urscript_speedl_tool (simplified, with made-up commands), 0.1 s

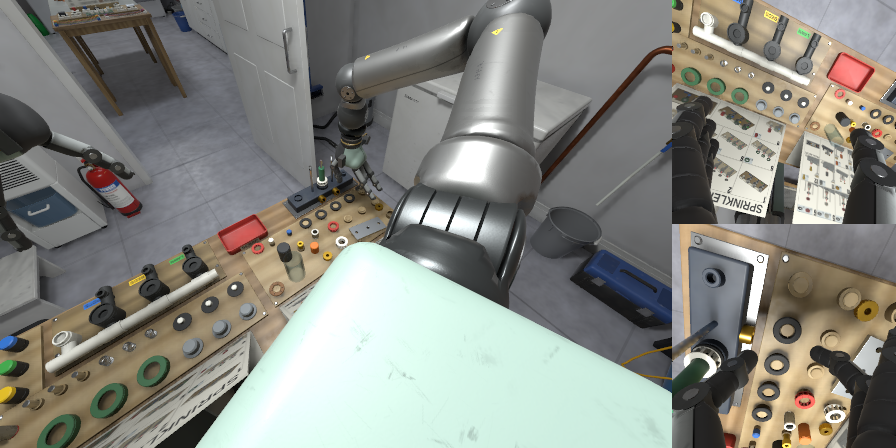R 43 543 594, 0 100 0, 84 0 -54, 50, tips 0 -35 144, 23 98 133, 0 33 146, -23 98 133. L -388 261 250, 0 100 0, 54 0 84, 126, tips 0 76 145, 23 -74 147, 0 -74 147, -23 -74 147. Camera 623, 0 79 62, 100 0 0

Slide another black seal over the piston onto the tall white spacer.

right: speedl(in_tool([0.002, 0.007, 0.099, 0.00, 0.00, 0.00]), a=5)
right: rq_move(152)
right: set_thumb([0.000, 0.000, 0.000])
right: set_index([0.000, 0.000, 0.000])
right: set_middle([0.000, 0.000, 0.000])
right: set_ring([0.000, 0.000, 0.000])
left: speedl(in_tool([-0.001, 0.000, 0.000, 0.00, 0.00, 0.00]), a=5)
left: rq_move(0)
left: set_thumb([0.000, 0.000, 0.000])
left: set_index([0.000, 0.000, 0.000])
left: set_middle([0.000, 0.000, 0.000])
left: set_ring([0.000, 0.000, 0.000])
